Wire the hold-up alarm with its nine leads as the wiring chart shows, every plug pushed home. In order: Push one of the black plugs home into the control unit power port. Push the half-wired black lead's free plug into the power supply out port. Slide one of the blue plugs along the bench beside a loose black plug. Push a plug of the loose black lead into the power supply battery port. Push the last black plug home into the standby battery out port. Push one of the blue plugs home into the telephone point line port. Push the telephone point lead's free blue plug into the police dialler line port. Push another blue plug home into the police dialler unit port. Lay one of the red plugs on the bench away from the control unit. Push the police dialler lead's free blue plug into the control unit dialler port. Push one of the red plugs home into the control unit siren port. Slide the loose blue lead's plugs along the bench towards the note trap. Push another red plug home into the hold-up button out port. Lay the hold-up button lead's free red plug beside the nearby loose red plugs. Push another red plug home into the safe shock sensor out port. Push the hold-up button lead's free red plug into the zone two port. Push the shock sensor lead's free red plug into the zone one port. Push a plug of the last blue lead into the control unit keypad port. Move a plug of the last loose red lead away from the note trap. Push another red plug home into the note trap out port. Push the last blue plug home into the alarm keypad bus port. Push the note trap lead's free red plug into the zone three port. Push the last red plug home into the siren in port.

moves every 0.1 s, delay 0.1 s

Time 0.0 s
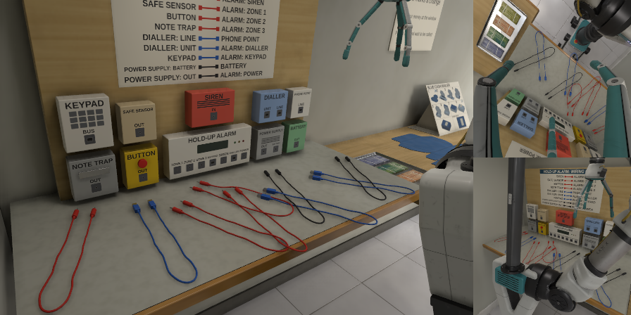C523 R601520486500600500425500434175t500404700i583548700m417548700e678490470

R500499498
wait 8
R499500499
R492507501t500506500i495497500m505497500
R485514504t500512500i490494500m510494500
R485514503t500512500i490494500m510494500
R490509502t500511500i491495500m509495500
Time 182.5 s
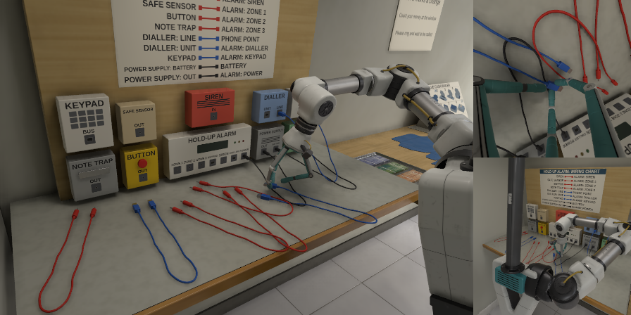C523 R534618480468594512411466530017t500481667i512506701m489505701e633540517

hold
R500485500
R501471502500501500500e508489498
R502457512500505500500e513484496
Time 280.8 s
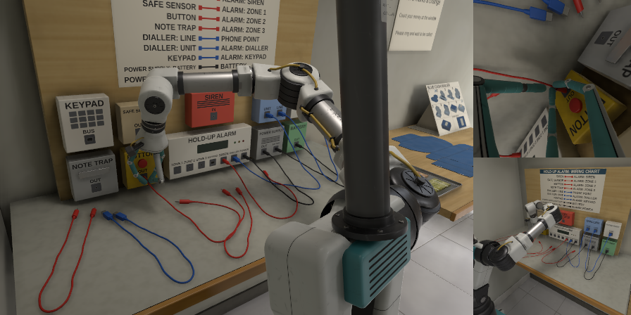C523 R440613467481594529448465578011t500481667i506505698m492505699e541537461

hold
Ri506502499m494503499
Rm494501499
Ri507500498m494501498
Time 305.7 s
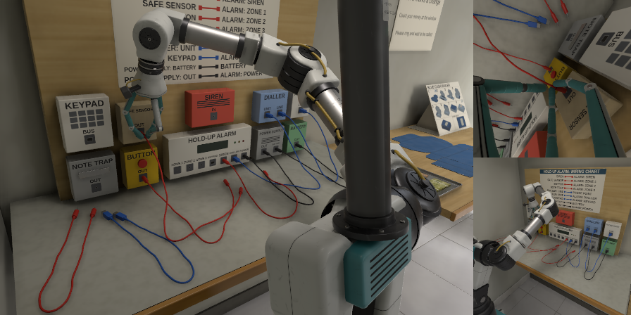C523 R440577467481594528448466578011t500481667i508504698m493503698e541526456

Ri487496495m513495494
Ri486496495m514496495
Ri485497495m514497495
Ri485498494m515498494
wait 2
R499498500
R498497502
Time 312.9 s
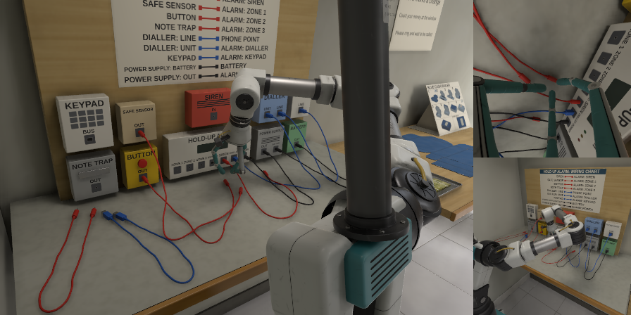C523 R499616489489594532467466588023t500481667i515509699m485509700e596546469

R499524499
R499515500
hold
R500501499
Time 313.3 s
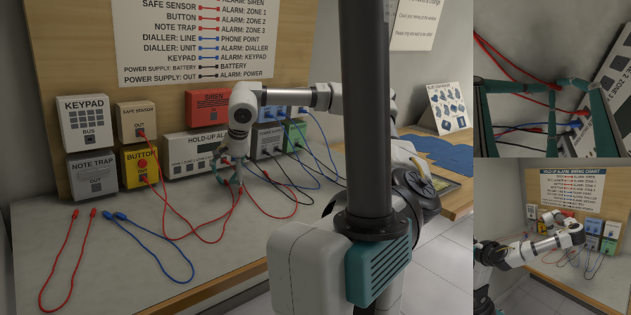C523 R498623489489594532468466588023t500481667i515509699m485509700e595548470

hold
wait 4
Ri495497501m506496500
hold
Ri494497501m505497501
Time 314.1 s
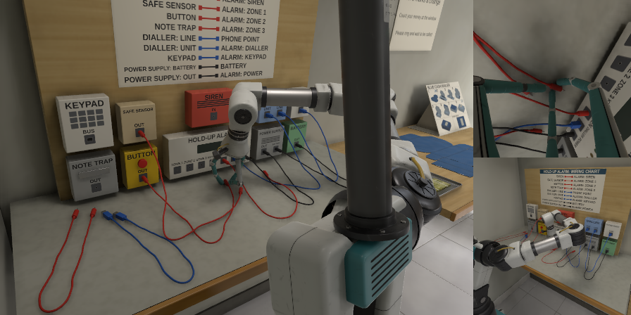C523 R498623489489594532468466588020t500481667i513508700m487508700e595548470

Ri493496499m505496500
Rm506496500
R500500499i492495498m508495499
Ri490495497m510495497
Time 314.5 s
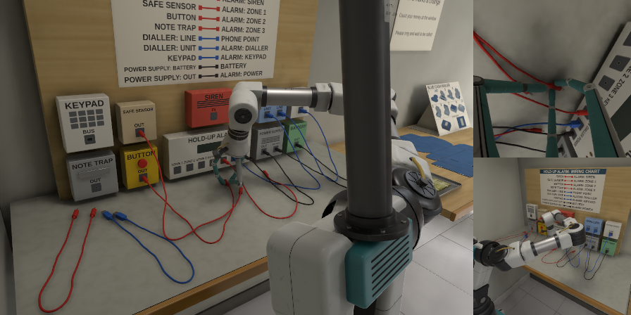C523 R498622489489594532468466588016t500481667i511505700m489506701e595548470

Ri489496497
Ri487497496
Ri487499496
Ri486501496
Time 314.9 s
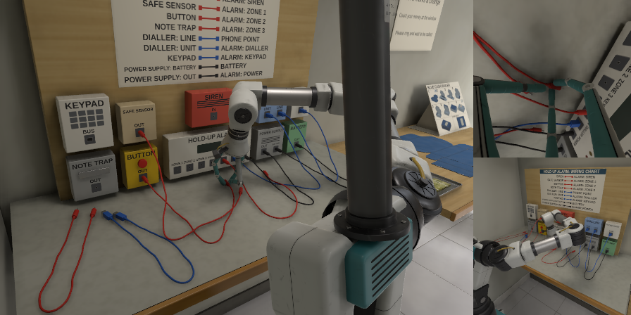C523 R498622489489594532468466588015t500481667i510504700m489505701e595548470

Ri486502496m508496498
hold
hold
R501487499500499500500
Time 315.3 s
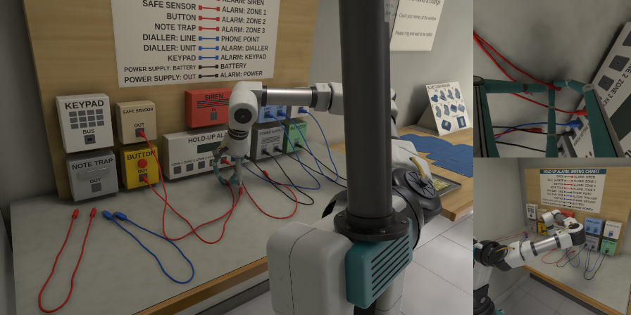C523 R498622489489594532468466588015t500481667i508506700m488505702e595548470

R500472498500497500500
R491456496500494500500
R479450491500492500500i502494499m510498497
R462461485500489500500i503491498e469481498
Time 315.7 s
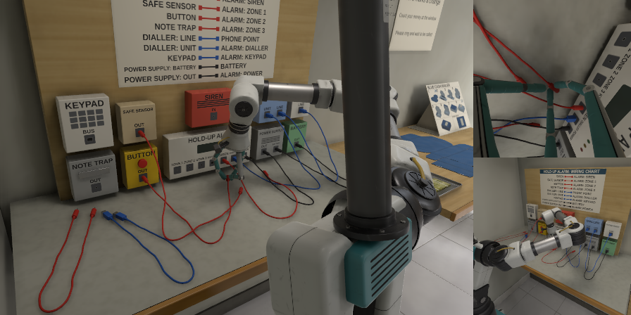C523 R497614489487594532465466587016t500481667i506508700m487502702e594545469

R450479482500488500500i502491498m509498498
R447496483500488500500i496494497m506498498
R452507488500488500500i490499497
R466514497500491500500i487503498
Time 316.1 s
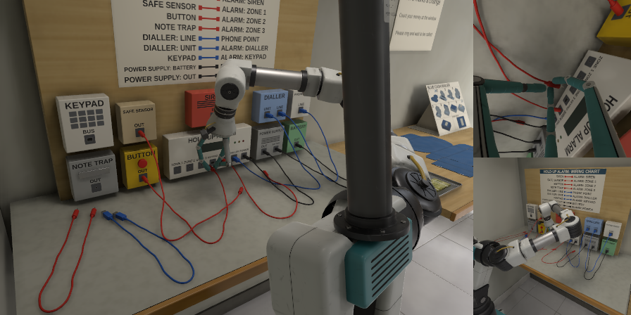C523 R482607485484594530454466582014t500481667i513499699m492500701e581541470

R479517503501493501500
R491513505
Ri496504500
Ri495505500m508498498
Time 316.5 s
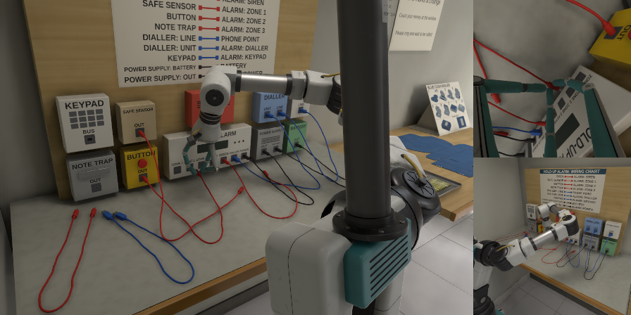C523 R474612486482594529448466578014t500481667i509503700m488500701e577543471

Ri494505499
Ri492502498m507498498
Ri491496496m506498498
Ri499495499
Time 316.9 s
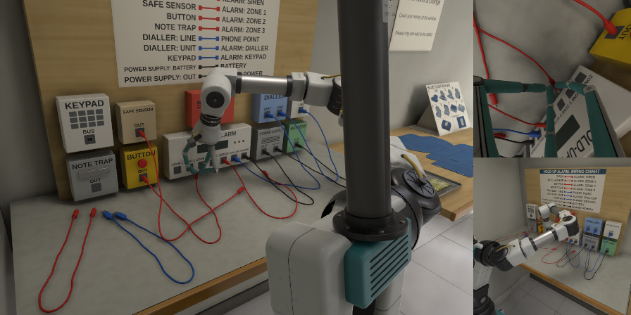C523 R474613486481594529448465578009t500481667i503509699m495498699e577543471

Ri504496500
Ri505498501
Ri508502501m497507500
Ri507503500
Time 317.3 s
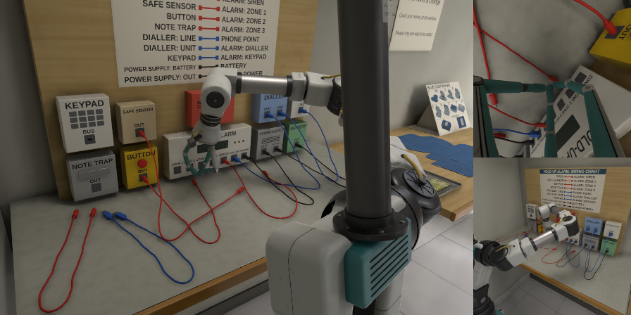C523 R474613486481594529448465578008t500481667i506504699m496497699e577543471

Ri507504501m496506500
Ri505502500m494505500
Rm493505501
Rm493505501
